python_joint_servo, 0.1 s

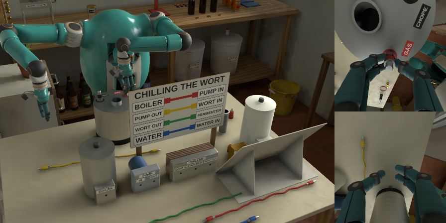R joints 79 99 -79 105 -78 77 18, 391 -453 973, 0 0 -100, -100 -9 0, 21, tips 0 -20 146, 12 19 147, -12 18 146. L joints 98 25 -69 102 -87 94 -68, 342 -60 1001, 0 1 -100, -97 -25 0, 11, tips 0 14 145, 12 -16 146, -12 -12 146. Torso joints 485. Base. Camera 1815 -510 1877, -76 35 -55, 40 91 2
right.servo_j([1.383, 1.724, -1.378, 1.831, -1.366, 1.347, 0.308])
right.gripper.move(0.021)
right.move_thumb(0.000, -0.020, 0.146)
right.move_index(0.012, 0.019, 0.147)
right.move_middle(-0.012, 0.018, 0.146)
left.servo_j([1.706, 0.433, -1.200, 1.779, -1.514, 1.649, -1.195])
left.gripper.move(0.011)
left.move_thumb(0.000, 0.014, 0.145)
left.move_index(0.012, -0.016, 0.146)
left.move_middle(-0.012, -0.012, 0.146)
torso.move(0.485)
base.move(0.000, 0.000, 0.000)

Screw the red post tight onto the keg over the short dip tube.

right.servo_j([1.382, 1.724, -1.379, 1.828, -1.365, 1.346, 0.304])
right.move_thumb(0.000, -0.020, 0.145)
left.servo_j([1.705, 0.426, -1.197, 1.779, -1.522, 1.644, -1.355])
left.gripper.move(0.000)
left.move_thumb(0.000, -0.007, 0.134)
left.move_index(0.012, 0.003, 0.139)
left.move_middle(-0.012, 0.004, 0.139)
